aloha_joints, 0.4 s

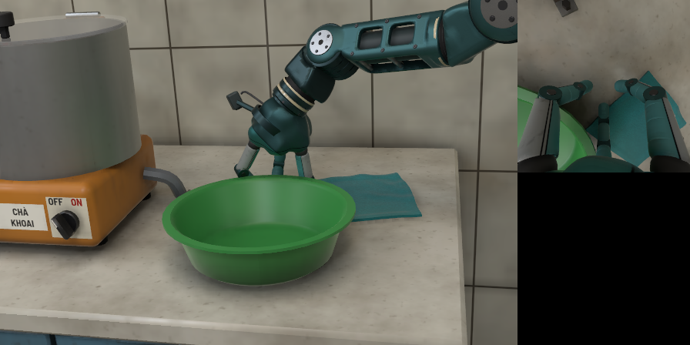R joints 24 36 45 34 -47 98, 625 -222 37, 20 -29 -94, -82 -57 0, 40, tips 0 -28 152, 24 14 152, -24 14 152. Torso joints 751. Camera 374 821 449, 24 -91 -34, -97 -23 -7
[0.418, 0.628, 0.780, 0.586, -0.829, 1.714, 0.27, 0.000, -0.028, 0.152, 0.024, 0.014, 0.152, -0.024, 0.014, 0.152, 0.751]

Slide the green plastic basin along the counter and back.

[0.360, 0.549, 0.923, 0.518, -0.853, 1.826, 0.27, 0.000, -0.028, 0.152, 0.024, 0.014, 0.152, -0.024, 0.014, 0.152, 0.751]
